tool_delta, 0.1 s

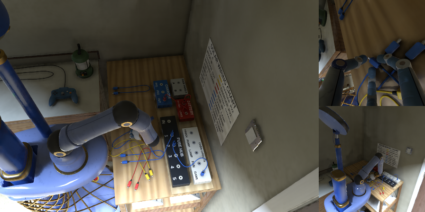R -86 1291 723, -39 68 63, 36 74 -57, 25, tips 0 -20 147, 18 10 147, -17 10 146. Base. Camera 2098, 3 83 56, 100 -4 0

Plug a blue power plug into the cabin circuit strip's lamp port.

R502500501500502503499t500500500i500500500m500500500 B500500500
